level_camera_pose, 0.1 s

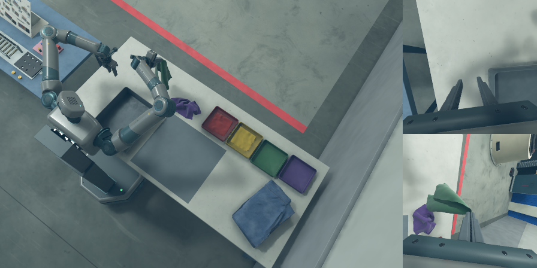R -182 1727 1133, 41 71 58, 41 -70 58, 1. L -547 1988 1184, 1 100 -1, 84 -1 -55, 44. Base. Camera 2976, 5 94 34, 100 -5 0
R454932533541571558541430558001 L363997546501600499584499445044 B500500500

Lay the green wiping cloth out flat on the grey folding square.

R454932533538571559538430560000 L365997547503600495587495451044
